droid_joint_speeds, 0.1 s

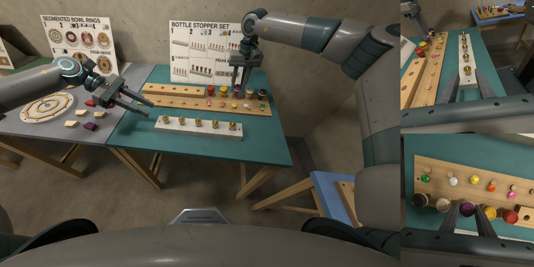R joints 100 29 -98 78 -81 89 -127, 708 -188 68, 0 0 -100, 8 100 0, 40. L joints 83 66 -85 107 -40 62 -71, 524 205 101, -12 -84 -53, -99 13 0, 42. Torso joints 580. Base. Camera 129 1 470, 59 0 -80, 0 -100 0

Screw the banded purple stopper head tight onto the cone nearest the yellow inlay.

[0.11, 0.23, 0.09, 0.84, 0.04, 0.05, -0.44, 0.76, 0.11, -0.32, -0.20, 0.31, -0.26, -0.53, 0.44, 0.67, 0.009, 0.000, 0.000, 0.00]
